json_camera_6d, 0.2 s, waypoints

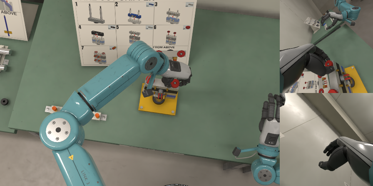R 407 27 981, 16 -87 47, 3 -47 -88, 33, tips 15 23 124, 21 71 125, 4 71 125. L 113 -33 1001, -1 32 95, -99 15 -6, 21, tips 20 -28 124, 22 -65 126, 4 -63 125. Base. Camera 1960, 1 -32 -95
{"right": {"position": [0.407, 0.027, 0.981], "rotation": [-0.986, -0.157, 0.047, 0.034, -0.473, -0.880], "gripper": 0.033, "thumb": [0.015, 0.023, 0.124], "index": [0.021, 0.071, 0.125], "middle": [0.004, 0.071, 0.125]}, "left": {"position": [0.113, -0.033, 1.001], "rotation": [0.159, 0.936, -0.314, -0.987, 0.148, -0.057], "gripper": 0.021, "thumb": [0.020, -0.028, 0.124], "index": [0.022, -0.065, 0.126], "middle": [0.004, -0.063, 0.125]}, "base": [0.000, 0.000, 0.000]}

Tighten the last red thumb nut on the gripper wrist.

{"right": {"position": [0.407, 0.027, 0.981], "rotation": [-0.986, -0.157, 0.047, 0.034, -0.474, -0.880], "gripper": 0.033, "thumb": [0.015, 0.022, 0.124], "index": [0.021, 0.071, 0.125], "middle": [0.004, 0.071, 0.125]}, "left": {"position": [0.112, -0.033, 1.001], "rotation": [0.193, 0.931, -0.311, -0.981, 0.178, -0.076], "gripper": 0.022, "thumb": [0.019, -0.027, 0.124], "index": [0.023, -0.066, 0.126], "middle": [0.004, -0.064, 0.125]}, "base": [0.000, 0.000, 0.000]}
